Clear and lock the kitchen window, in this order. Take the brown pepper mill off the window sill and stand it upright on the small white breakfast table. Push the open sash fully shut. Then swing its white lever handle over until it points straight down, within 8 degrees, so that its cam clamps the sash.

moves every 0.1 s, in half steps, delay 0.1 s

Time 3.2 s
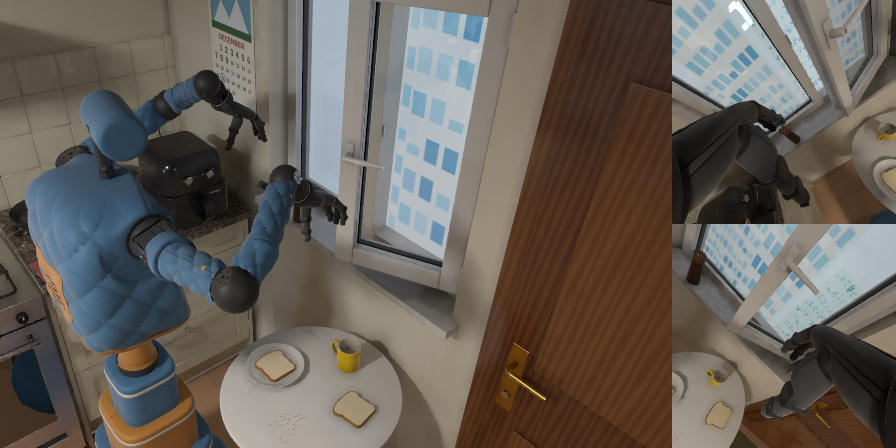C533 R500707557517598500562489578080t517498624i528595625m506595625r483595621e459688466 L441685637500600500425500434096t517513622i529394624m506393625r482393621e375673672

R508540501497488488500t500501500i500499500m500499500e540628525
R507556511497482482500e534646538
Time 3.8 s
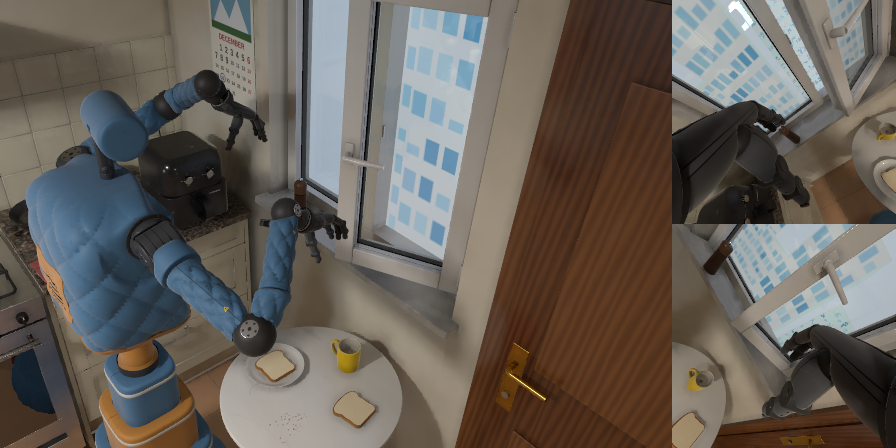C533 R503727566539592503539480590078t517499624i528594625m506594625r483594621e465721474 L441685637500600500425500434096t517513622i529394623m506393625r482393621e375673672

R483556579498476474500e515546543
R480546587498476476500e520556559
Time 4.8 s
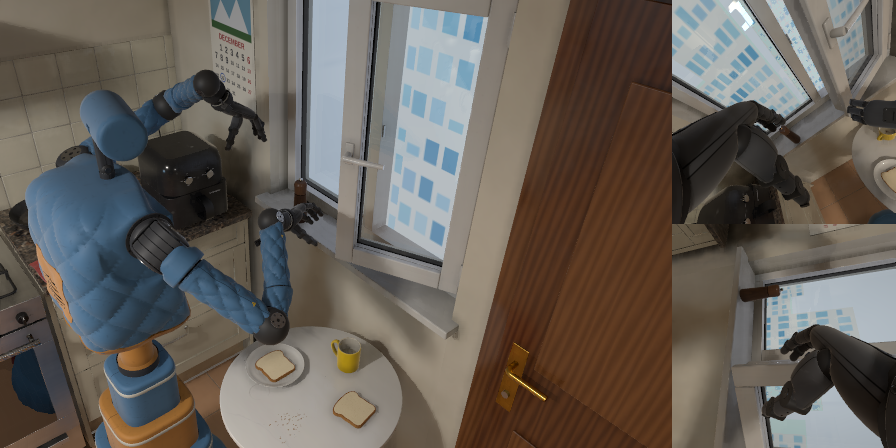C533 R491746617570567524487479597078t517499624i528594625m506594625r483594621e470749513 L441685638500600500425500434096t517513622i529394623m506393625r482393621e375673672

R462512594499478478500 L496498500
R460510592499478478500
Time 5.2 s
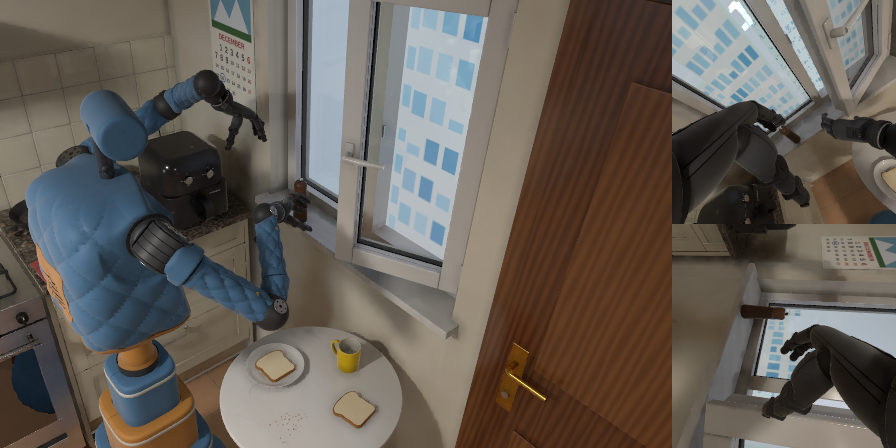C533 R484748639576555535468484593078t517499624i528594625m506594625r483594621e468752530 L441685638500600500425500434096t517513622i529394623m506393625r482393621e375673672

R460508592499480478500
R460508592499480478500
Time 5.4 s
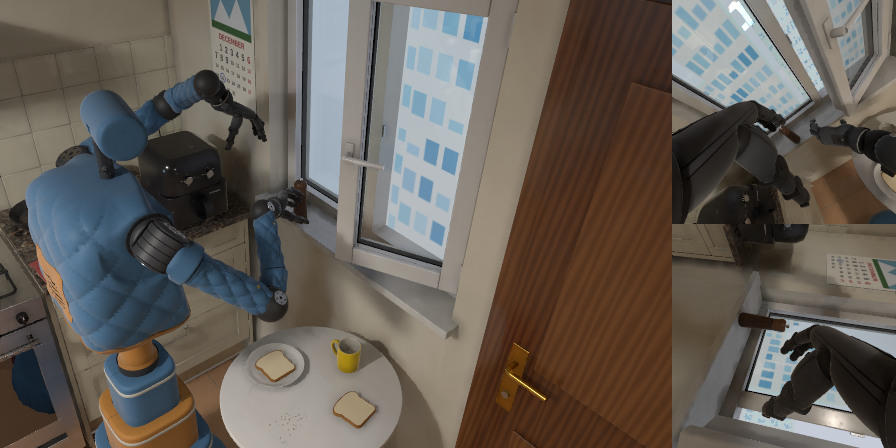C533 R480749650577549541460488591078t517499624i528594625m506594625r483594621e467752538 L441685638500600500425500434096t517513622i529394623m506393625r482393621e375673672

R458508589499478480500
R456508589499478480500
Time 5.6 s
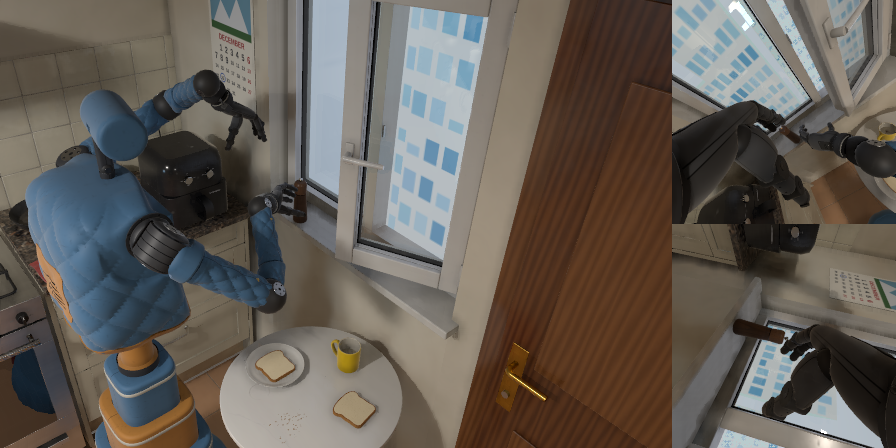C533 R475750660578543547452493587078t517499624i528594625m506594625r483594621e465752546 L441685638500600500425500434096t517513622i529394623m506393625r482393621e375673672

R458510589497480480500
R462514590499484486500
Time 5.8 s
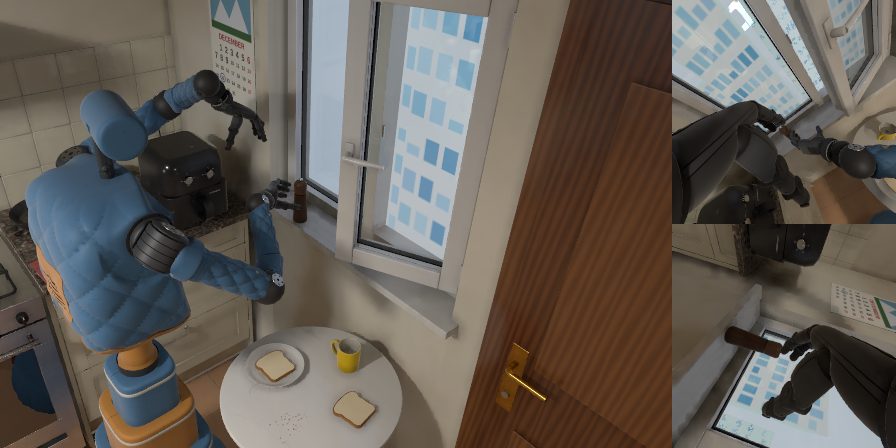C533 R470751673577536553444499583078t517499624i528594625m506594625r483594621e463750554 L441685638500600500425500434096t517513622i529394623m506393625r482393621e375673672

R466518588501490492500
R472520582
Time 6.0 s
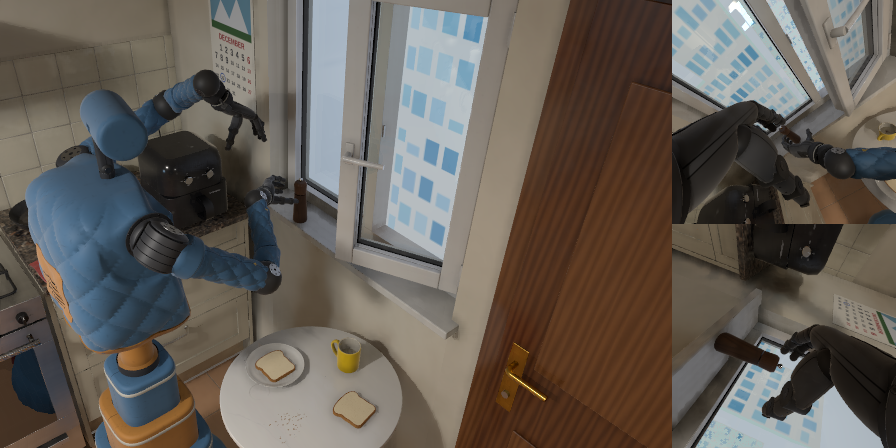C533 R466754683576534555441500581078t517499624i528594625m506594625r483594621e459749562 L441685638500600500425500434096t517513622i529394623m506393625r482393621e375673672

R479520573
R490522555
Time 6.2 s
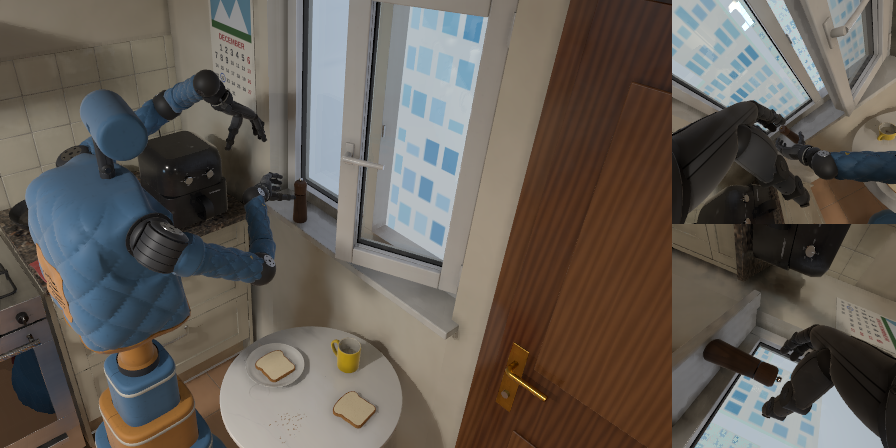C533 R464755690576533555441500581078t517499624i528594625m506594625r483594621e454748569 L441685638500600500425500434096t517513622i529394623m506393625r482393621e375673672

R500522536500500502500
R503514516
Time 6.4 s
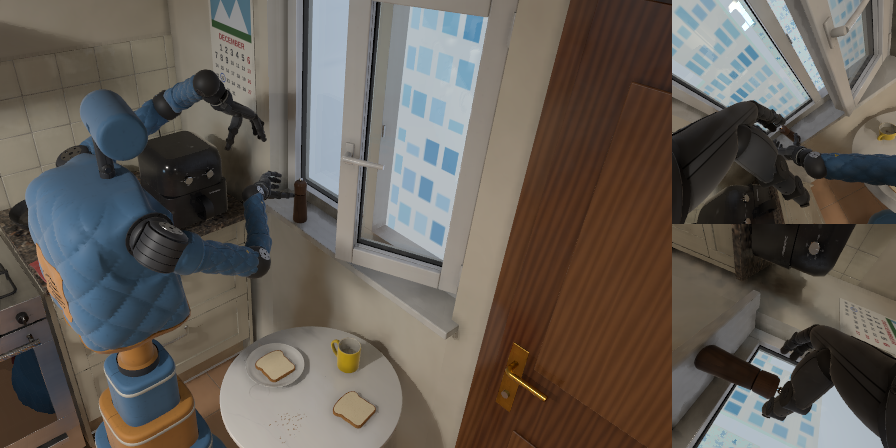C533 R464758695576534555441501581078t517499624i528594625m506594625r483594621e451747573 L441685638500600500425500434096t517513622i529394623m506393625r482393621e375673672

hold
hold
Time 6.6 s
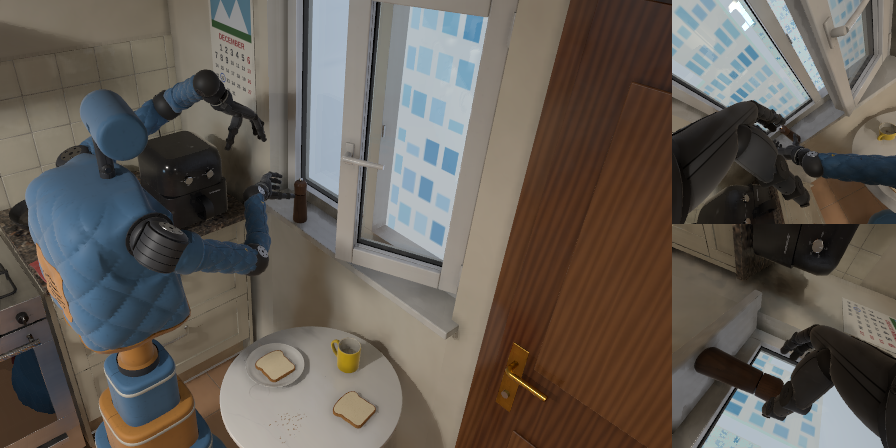C533 R464759695576534555441500581078t517499624i528594625m506594625r483594621e451746574 L441685638500600500425500434096t517513622i529394623m506393625r482393621e375673672

R500498496
hold
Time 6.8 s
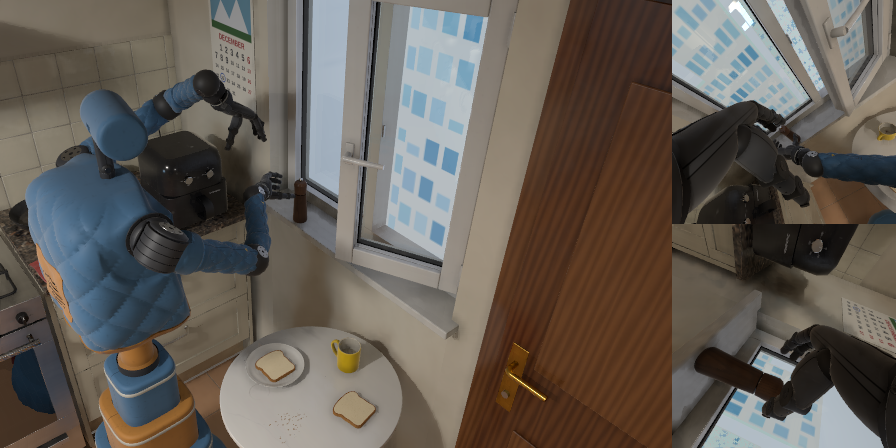C533 R465759695576534555441500581078t517499624i528594625m506594625r483594621e451746574 L441685638500600500425500434096t517513622i529394623m506393625r482393621e375673672

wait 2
R498496496
hold
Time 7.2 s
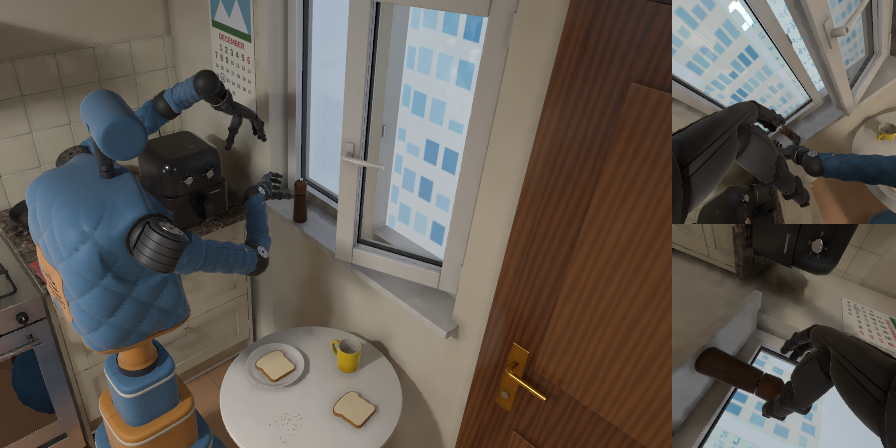C533 R465759695576534555441500581078t517499624i528594625m506594625r483594621e451747573 L441685638500600500425500434096t517513622i529394623m506393625r482393621e375673672

hold
R498496498
hold
R506500504t500505500i500495500m500495500r500495500
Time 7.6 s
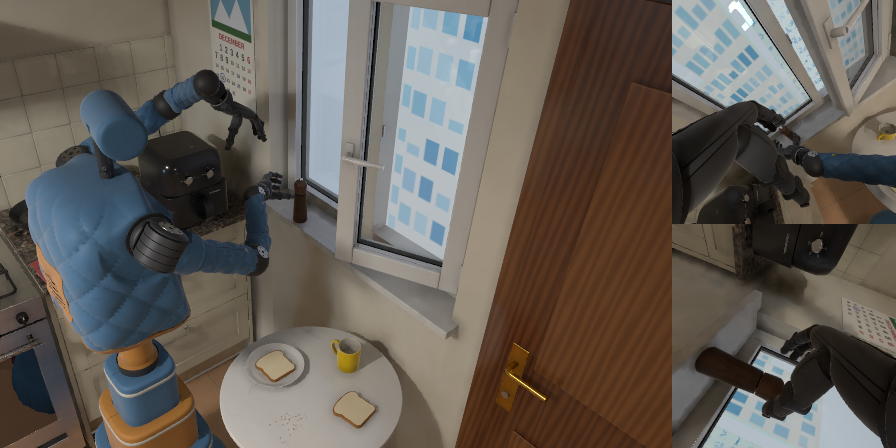C533 R465759695576534555441500581078t517499624i528594625m506594625r483594621e451746573 L441685638500600500425500434096t517513622i529394623m506393625r482393621e375673672

R521508517
R534514530500498500500t500505500i500495500m500495500r500495500e502460528
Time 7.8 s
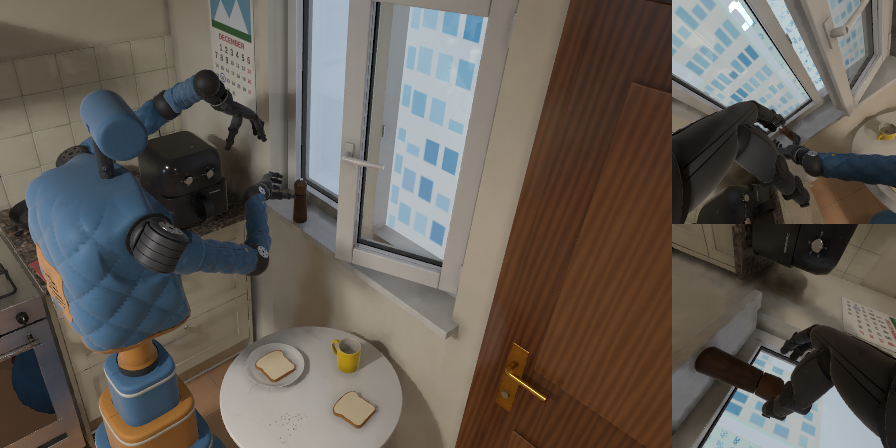C533 R467760697576534555441500581071t517503624i528590625m506590625r483591621e451745575 L441685638500600500425500434096t517513622i529394623m506393625r482393621e375673672

R544518535t500505500i500496500m500496500r500495500e506444536
R546518531t500505500m500498500e497446540
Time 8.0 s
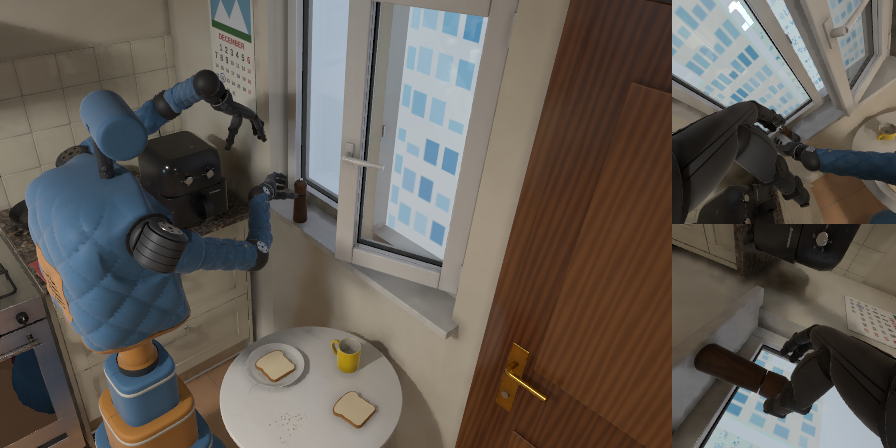C533 R470761700576534556441500580068t517504624i527589625m506589625r484589621e451739579 L441685638500600500425500434096t517513622i529394623m506393625r482393621e375673672

R534514524t500501500r500499500e487456537
R523506516t500504500i500497500m500498500r500499500e486468529
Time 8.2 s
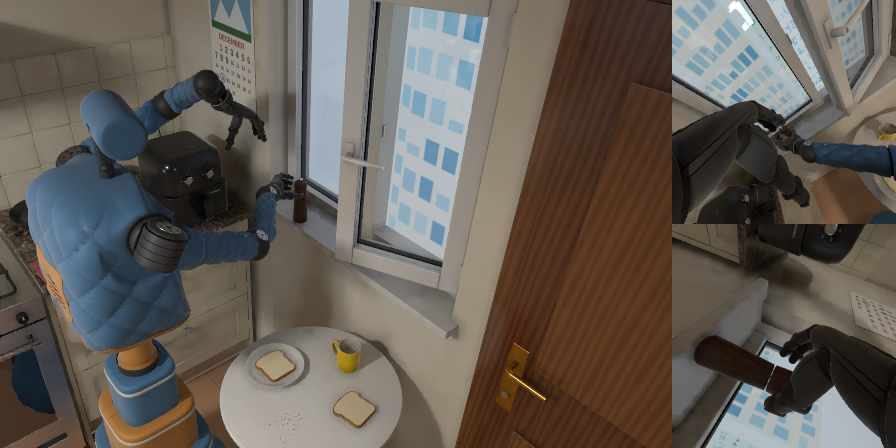C533 R476764704576534556441500580063t517507624i527587625m506587625r484586621e450735583 L441685638500600500425500434096t517513622i529394624m506393625r482393621e375673672

R510500505t499500500i500499500m500499500e491484515
Re496494506
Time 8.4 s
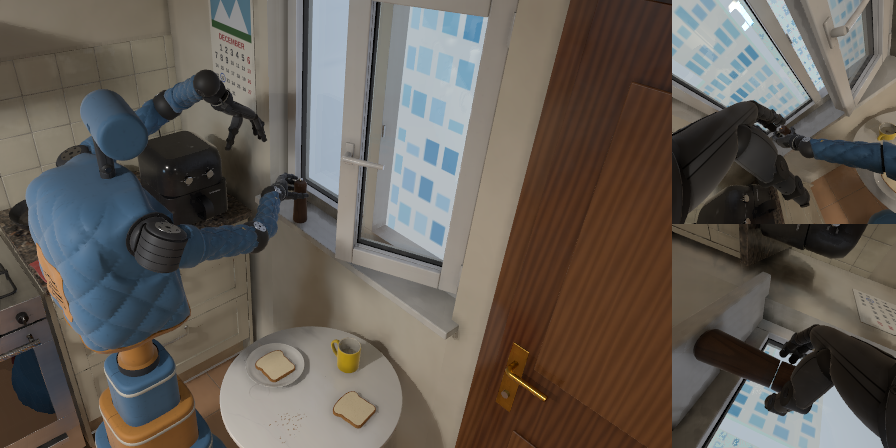C533 R478765706576534556441500580061t517508624i527585625m506586625r484586621e449733584 L441685638500600500425500434096t517513622i529394623m506393625r482393621e375673672

Rt500499500
Rt500505500i500495500m500495500r500495500
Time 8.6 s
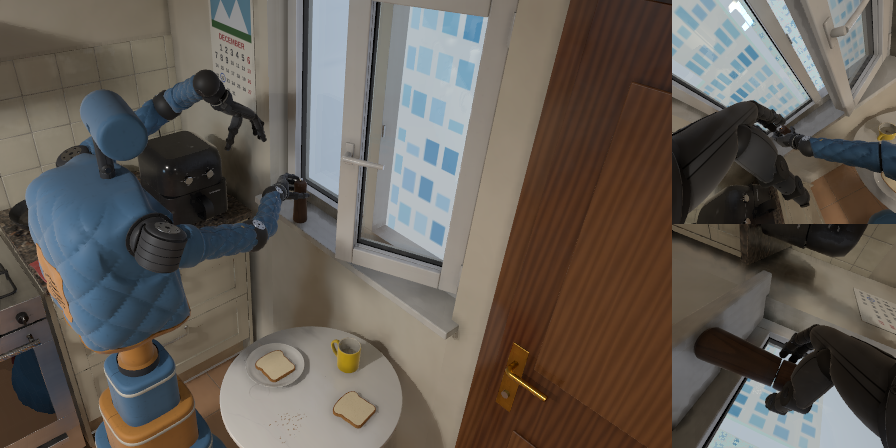C533 R478765706575534556440500580061t517508624i527585625m506586625r484586621e449733584 L441685638500600500425500434096t517513622i529394623m506393625r482393621e375673672

Rt500505500
Rm500495500r500495500
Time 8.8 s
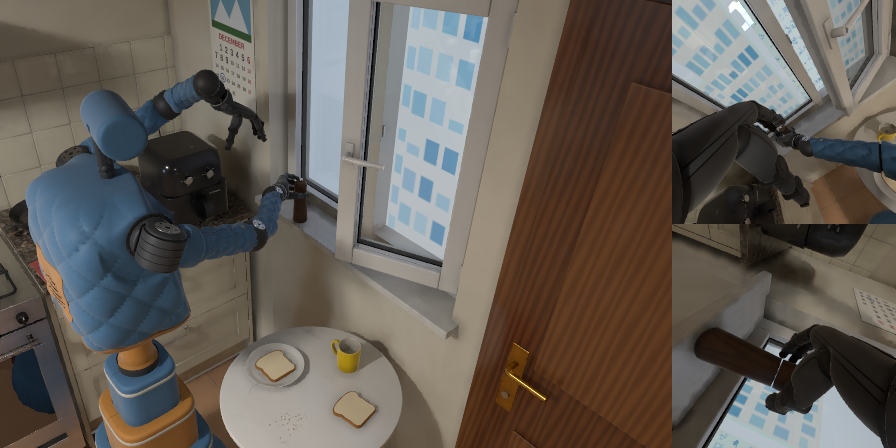C533 R478765706575534556440500580055t517511624i527582625m506583625r484582621e449733584 L441685638500600500425500434096t517513622i529394623m506393625r482393621e375673672

Rt500504500i500495500m500495500r500495500
Rt500504500i500495500m500495500r500495500
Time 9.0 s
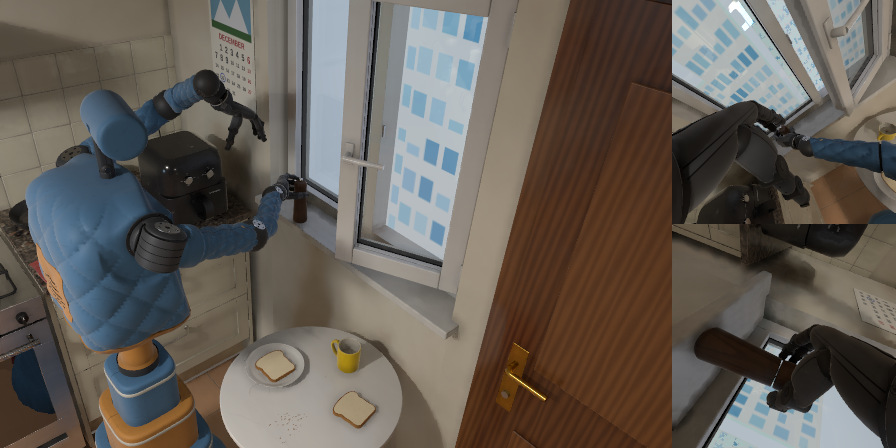C533 R478765706575534556440500580051t517513624i527580625m506580625r484580621e450733584 L441685638500600500425500434096t517513622i529394623m506393625r482393621e375673672

Rt500504500i500495500m500495500r500495500
Rt500504500i500495500m500495500r500495500
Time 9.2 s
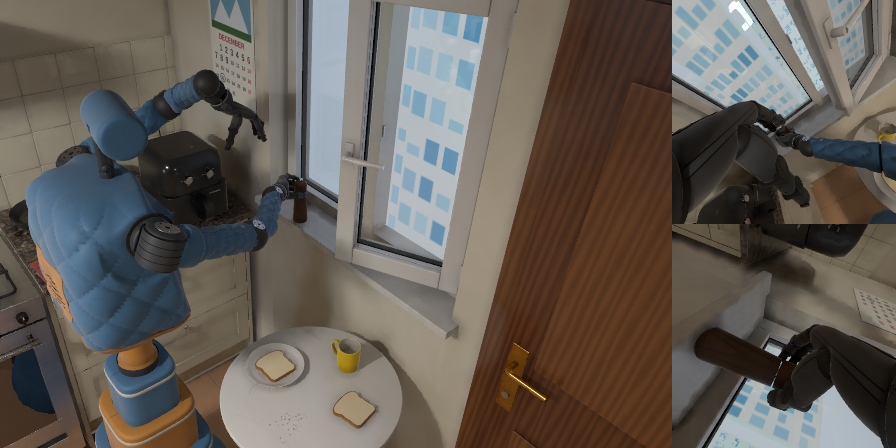C533 R478765706575534556440500580044t517516624i526576625m506576625r485576621e450733584 L441685638500600500425500434096t517513622i529394623m506393625r482393621e375673672

Rt500504500i500495500m500495500r500495500
Rt500499500i500501500m500498500r500495500
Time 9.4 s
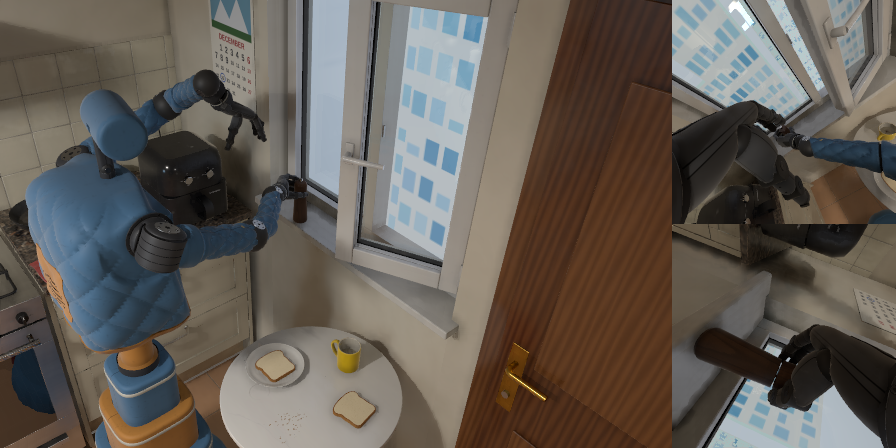C533 R478765706575534556440500580042t517516624i526575625m506575625r485574621e450733584 L441685638500600500425500434096t517513622i529394623m506393625r482393621e375673672

Rt501507499i500497499
Rt501516498i499493499m500497499
Rt502523495i499488498m500495498r500497499
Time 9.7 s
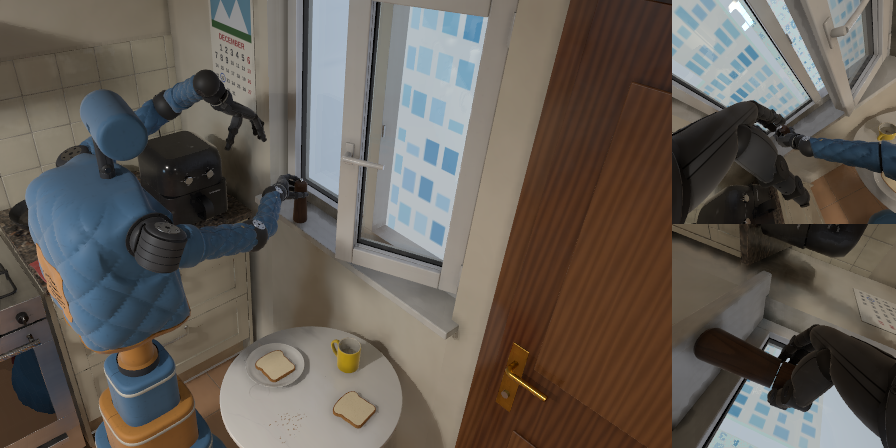C533 R478765706575534556440500580041t517517624i526574624m506574625r485573621e449733584 L441685638500600500425500434096t517513622i529394623m506393625r482393621e375673672

hold
Rt502522495i499487497m500493498
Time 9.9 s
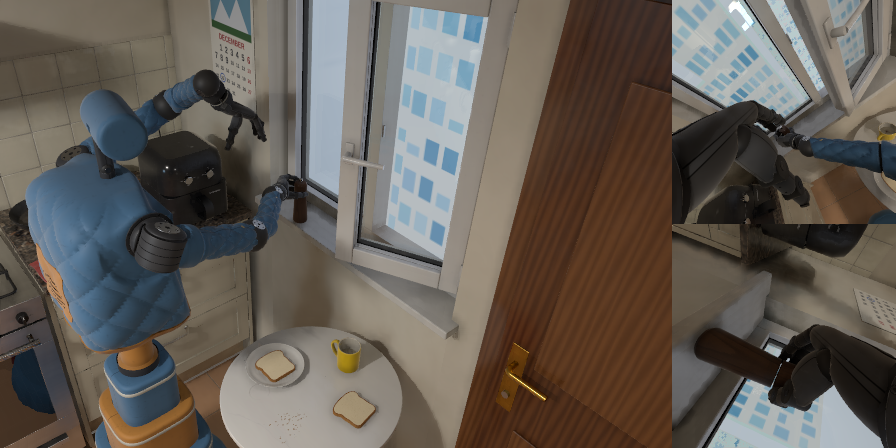C533 R478765706575534556440500580039t517518623i526574625m506574624r485573621e450733584 L441685638500600500425500434096t517513622i529394623m506393625r482393621e375673672

hold
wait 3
R496496494
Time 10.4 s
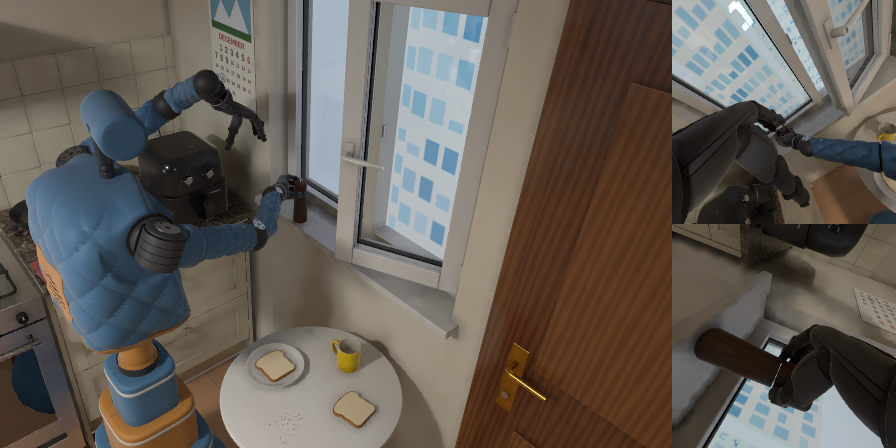C533 R478765706575534556440500580039t517518623i526574625m506574624r485573621e450733584 L441685638500600500425500434096t517513622i529394623m506393625r482393621e375673672

hold
R496496496
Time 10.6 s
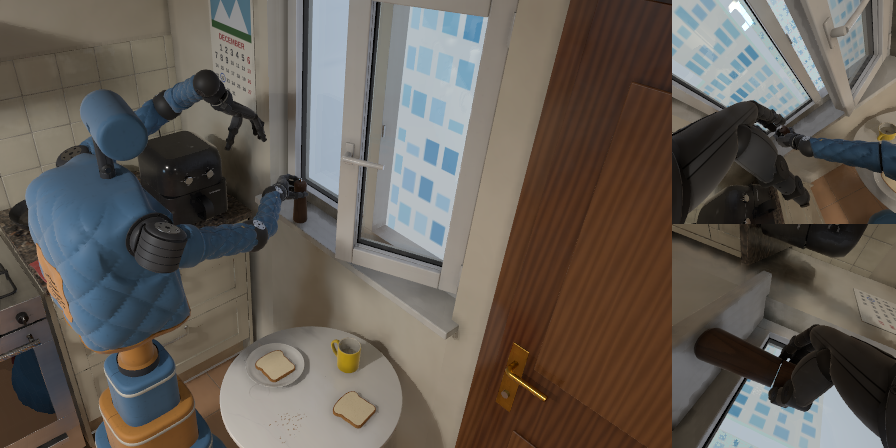C533 R478765705575534556440500580039t517518623i526574625m506574624r485573621e450733584 L441685638500600500425500434096t517513622i529394623m506393625r482393621e375673672

hold
hold
R497472490e518484495
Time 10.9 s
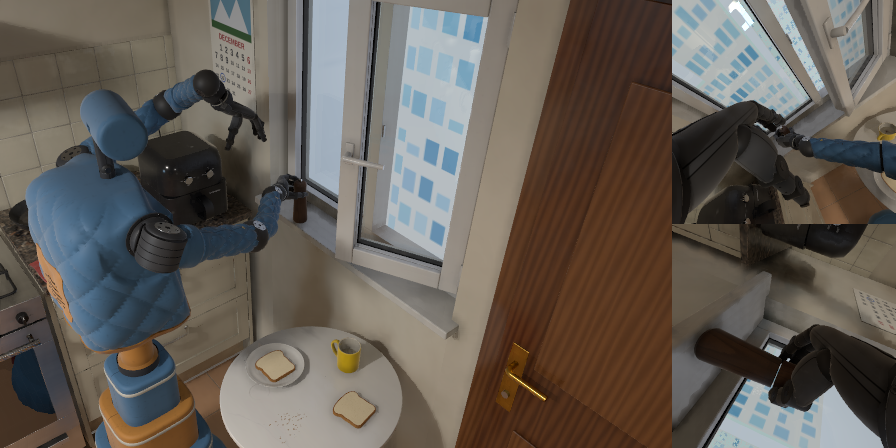C533 R478765705575534556441500580039t517518623i526574625m506574624r485573621e450733584 L441685638500600500425500434096t517513622i529394623m506393625r482393621e375673672

R497452480e539474481
R497460450e557492454
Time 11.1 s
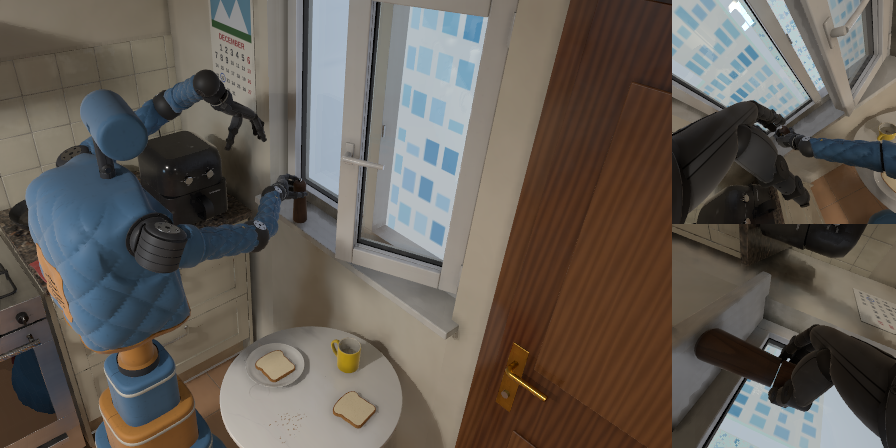C533 R477761704576534556440500580039t517518623i526574625m506574624r485573621e454731581 L441685638500600500425500434096t517513622i529394623m506393625r482393621e375673672

R495482422
R496500404500502500500
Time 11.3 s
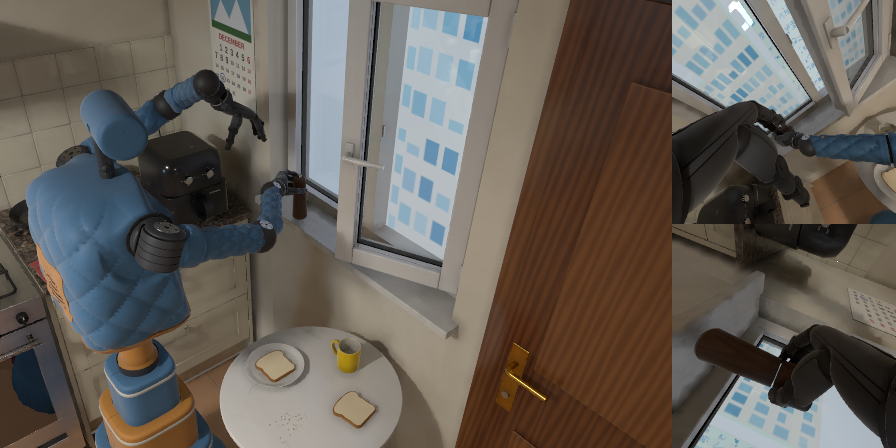C533 R477758698576534556440500580039t517518623i526574625m506574624r485573621e462733573 L441685638500600500425500434096t517513622i529394623m506393625r482393621e375673672

R499512396
R503524396500504500500
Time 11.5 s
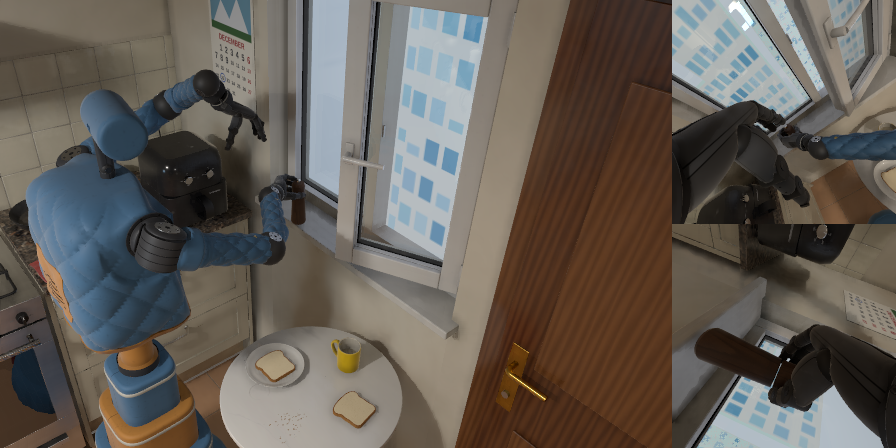C533 R476759687576534555441500581039t517518623i526574625m506574624r485573621e467737562 L441685638500600500425500434096t517513622i529394623m506393625r482393621e375673672

R507530398500508500500
R509538402500510500500
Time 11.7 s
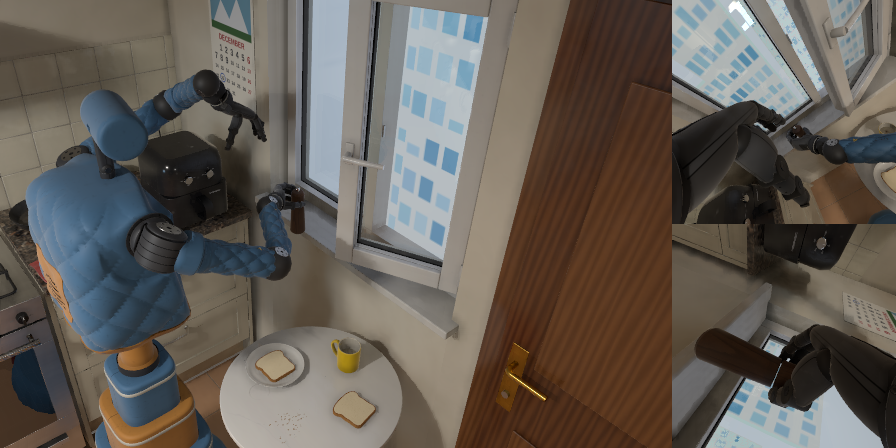C533 R477762676577535554442500582039t517518623i526574625m506574624r485573621e469742552 L441685638500600500425500434096t517513622i529394623m506393625r482393621e375673672

R510542404500510498500
R512546407500508498500
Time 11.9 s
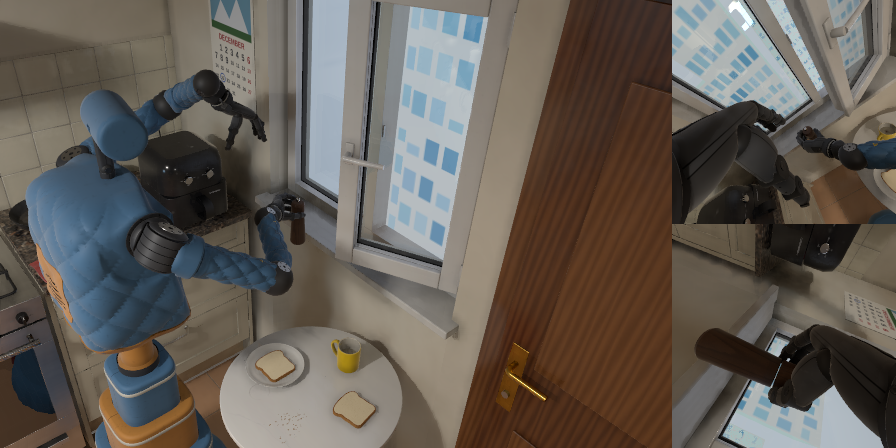C533 R478767665579535551445500584039t517518623i526574625m506574624r485573621e470746543 L441685638500600500425500434096t517513622i529394623m506393625r482393621e375673672

R514548407500508500500
R514550409500510500500
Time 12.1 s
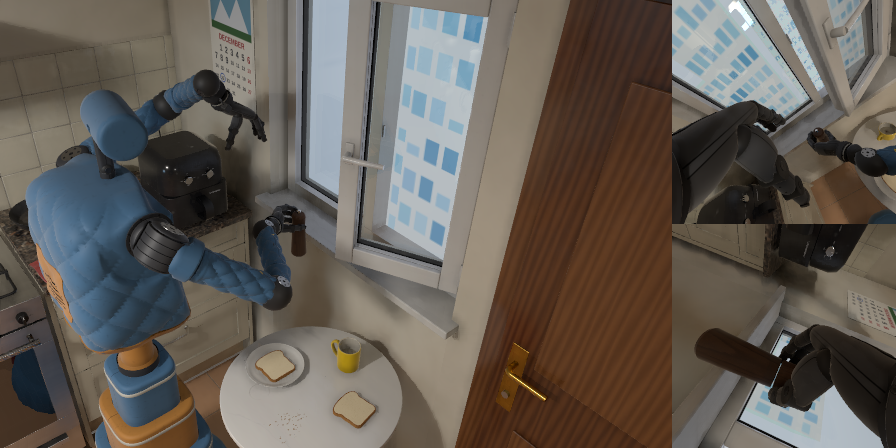C533 R480772654580534549448500585039t517518623i526574625m506574624r485573621e469750533 L441685638500600500425500434096t517513622i529394623m506393625r482393621e375673672

R514548409500510498500
R514548409500508498500
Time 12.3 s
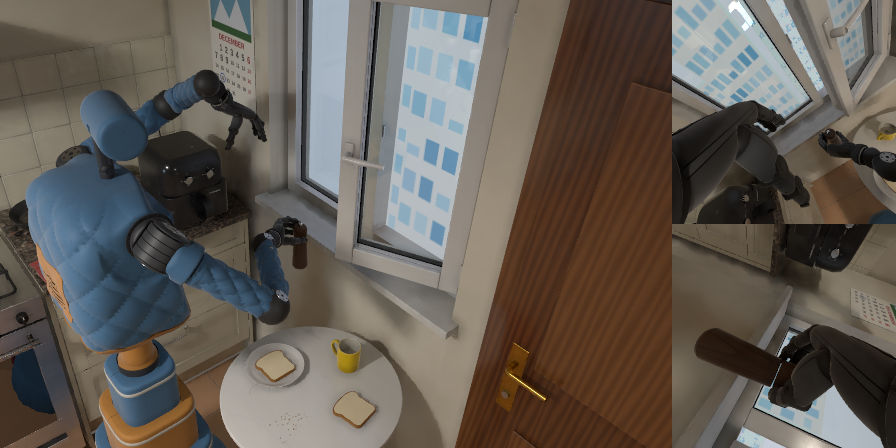C533 R482778644582535546451500587039t517518623i526574625m506574624r485573621e467753523 L441685638500600500425500434096t517513622i529394623m506393625r482393621e375673672

R514546407500508500500
R512544407500510500500
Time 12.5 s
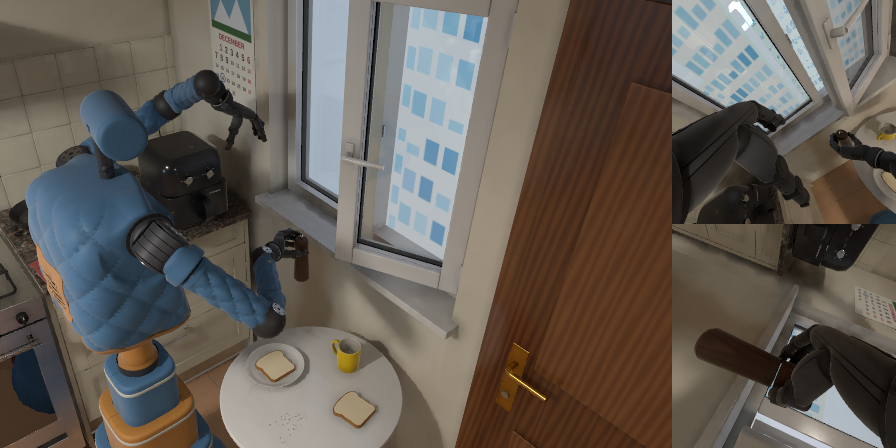C533 R483784634583534544453500588039t517518623i526574625m506574624r485573621e465755513 L441685638500600500425500434096t517513622i529394623m506393625r482393621e375673672

R512542407500510500500
R512540407500508500500
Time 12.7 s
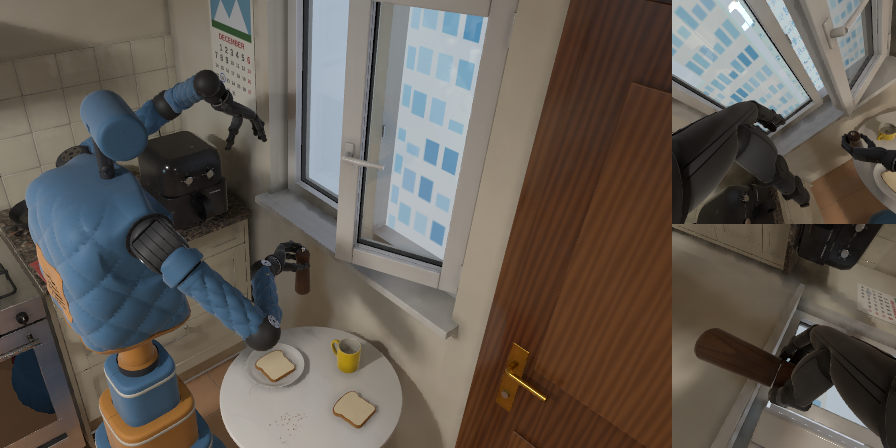C533 R485789623585534541457500590039t517518623i526574625m506574624r485573621e462756504 L441685638500600500425500434096t517513622i529394623m506393625r482393621e375673672

R514540405500508498500
R512538405500510498500t500522496
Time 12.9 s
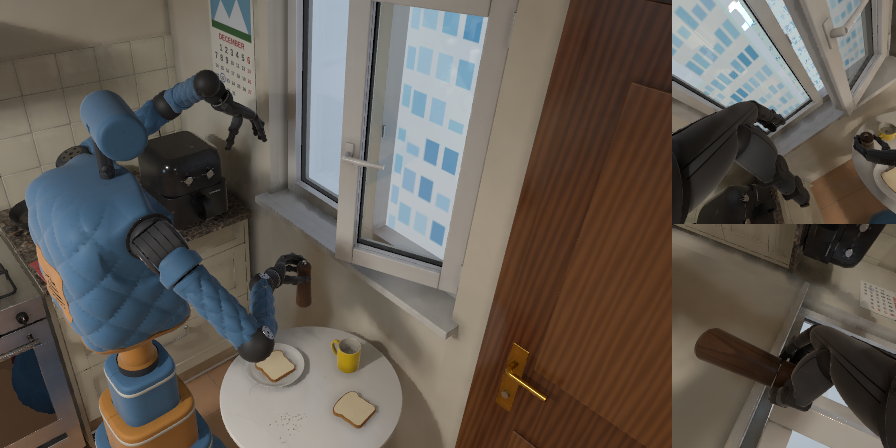C533 R487794612586534538459500591039t517518623i526574625m506574624r485573621e458755495 L441685638500600500425500434096t517513622i529394623m506393625r482393621e375673672

R512538405500510500500
R513536403500508500500
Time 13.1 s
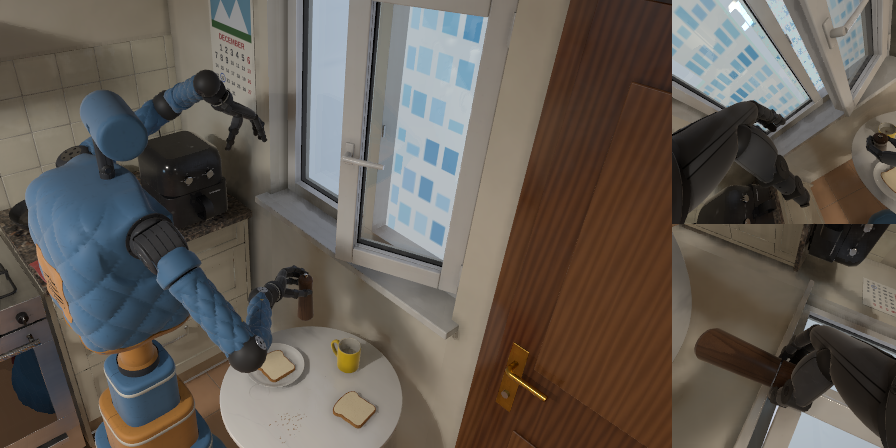C533 R489799599587534534463500593039t516518624i526573624m506574624r485573621e454754487 L441685637500600500425500434096t517513622i529394623m506393625r482393621e375673672

R513536403500508498500e470480440
R512536405500510498500
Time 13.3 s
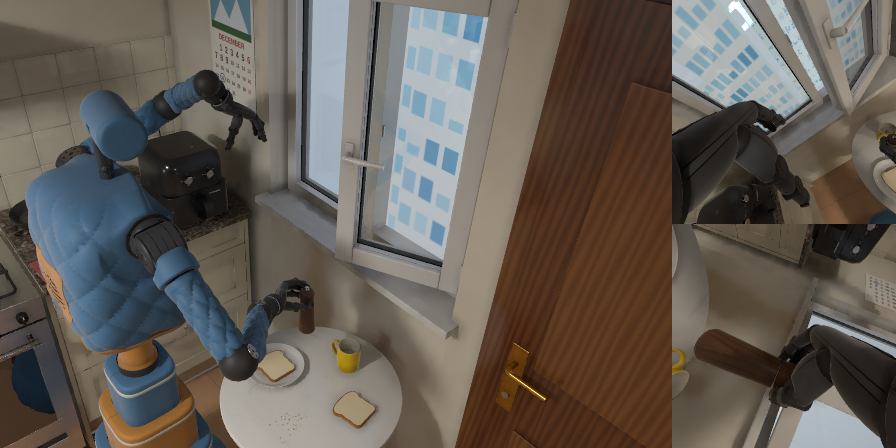C533 R490803590588534533465500594039t516518624i526573624m506574624r485573621e451752480 L441685637500600500425500434096t517513622i529394623m506393625r482393621e375673672

R512540407500510500500
R512554415500508500500
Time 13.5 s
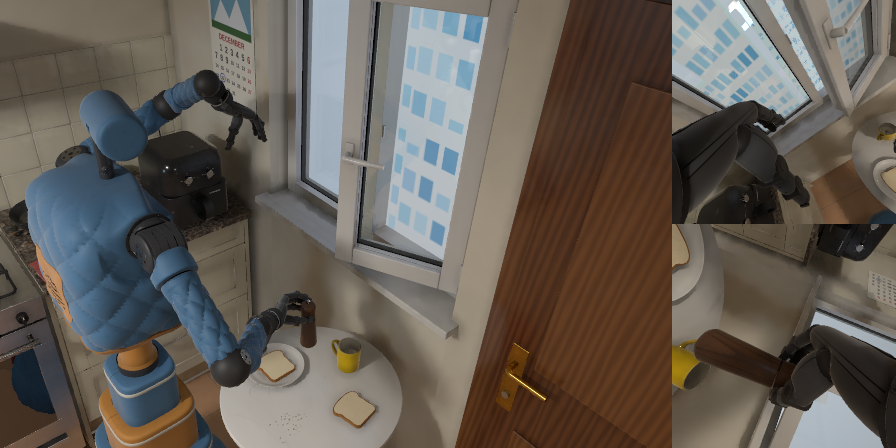C533 R492809577589535529469500595039t516518624i526573624m506574624r485573621e447750475 L441685637500600500425500434096t517513622i529394623m506393625r482393621e375673672

R509566426500508498500
R506578444500510498500e480524507
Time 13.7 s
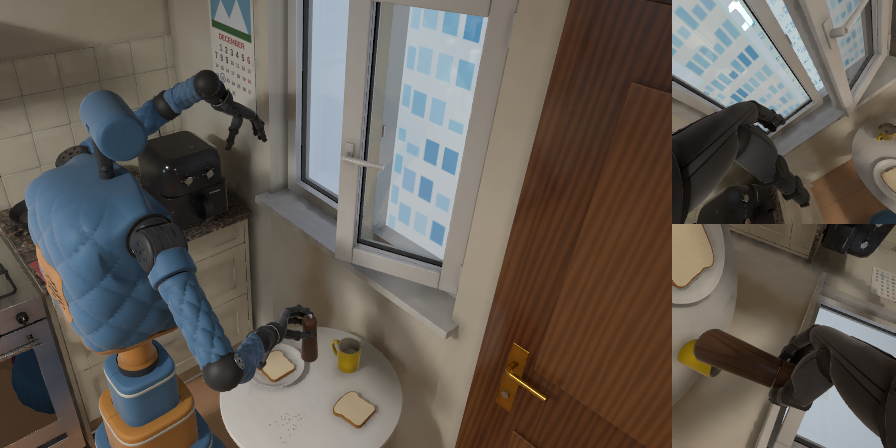C533 R493814570590534527471500596039t516518624i526573624m506574624r485573621e444750473 L441685637500600500425500434096t517513622i529394623m506393625r482393621e375673672

R502588464500508500500
R501582482500506500500t502522495i499488498
